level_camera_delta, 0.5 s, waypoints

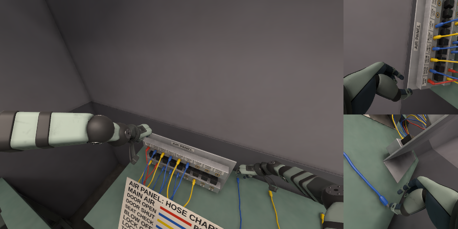R 423 715 356, 4 99 13, -93 -2 38, 17, tips 13 19 104, 13 59 105, 5 37 62, -8 34 55. L -132 398 371, -28 88 38, -71 7 -70, 17, tips 12 -19 105, 13 -60 105, 5 -36 62, -8 -34 55. Base. Camera 1598, 0 58 82, 100 0 0

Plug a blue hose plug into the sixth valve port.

R501551501501497500501t500500500i500500500m500500500r500500500 L500500500500500500501t500500500m500500501r500500499 B500500500
